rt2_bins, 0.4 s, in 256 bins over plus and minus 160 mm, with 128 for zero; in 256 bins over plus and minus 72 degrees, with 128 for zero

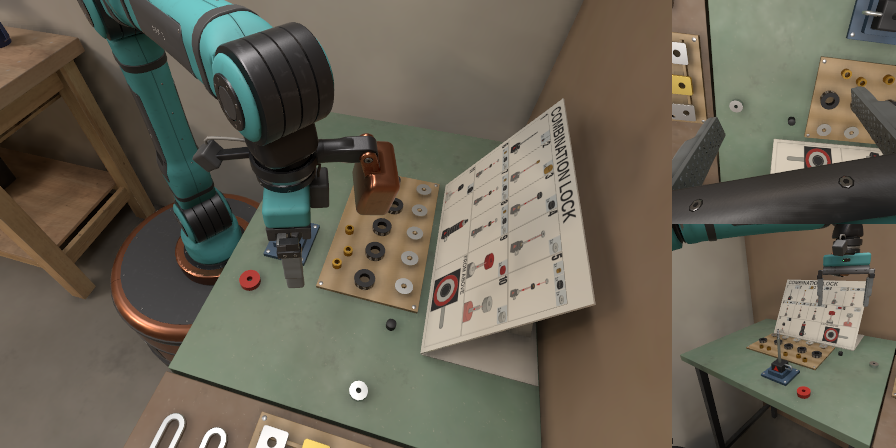R 372 -463 250, 0 0 -100, 0 100 0, 110. Camera 406 -769 655, 4 63 -78, 100 -6 0

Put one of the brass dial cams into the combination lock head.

0 132 134 129 128 128 129 121
